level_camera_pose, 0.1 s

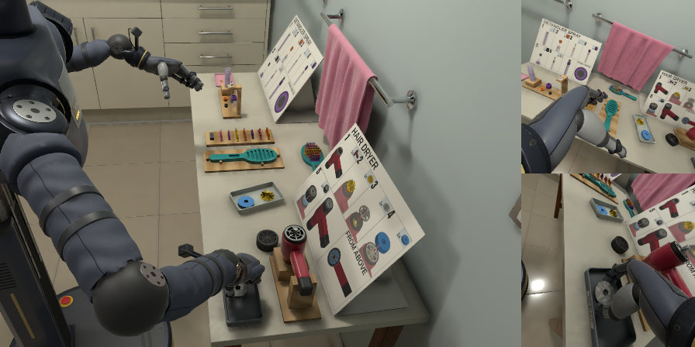R 1 891 652, 0 100 0, 45 0 89, 43, tips 16 16 125, 24 74 125, 6 73 125, -10 43 55, -22 42 51. L -192 657 1184, 55 58 -61, -74 0 -67, 96, tips 15 12 123, 21 -106 124, 4 -106 125, -13 -107 122, -28 -104 102. Base. Camera 909, 4 63 77, 100 -6 0
R500723413500600500545500589043t500500500i500500500m500500500r500500500l500500500 L452664546555558439426500433096t500500500i500500500m500500500r500500500l500500500 B500500500

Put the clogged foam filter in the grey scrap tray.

R500722413500600500547500588047t500497500i500503500m500502500r500499500l501499501
